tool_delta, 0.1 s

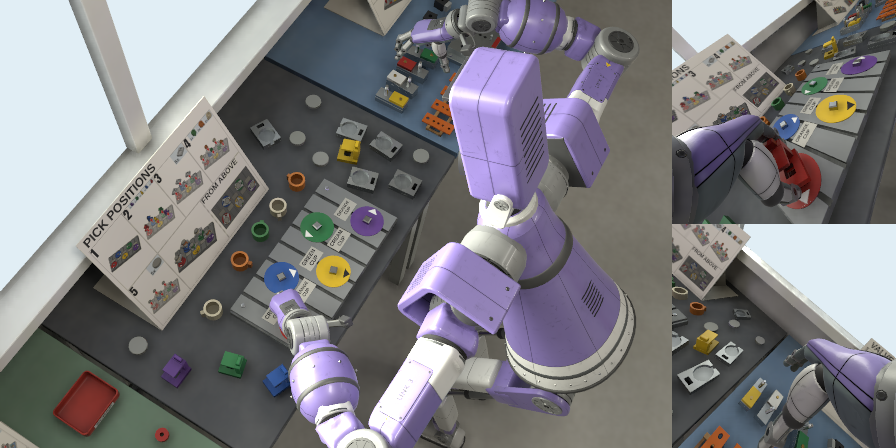R 238 1440 1179, 0 100 0, -93 0 36, 96, tips 15 -12 123, 23 106 124, 6 106 125, -10 40 66. L -50 1568 581, 2 100 2, 46 1 -89, 44, tips 16 -16 124, 24 -75 125, 7 -75 125, -10 -43 55. Base. Camera 1623, 2 89 46, 100 -2 0

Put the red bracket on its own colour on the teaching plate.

R500500500500500500500t500500500i499500500m500500500 L500501505500500500485t502465490i498518496m498517494r500500500
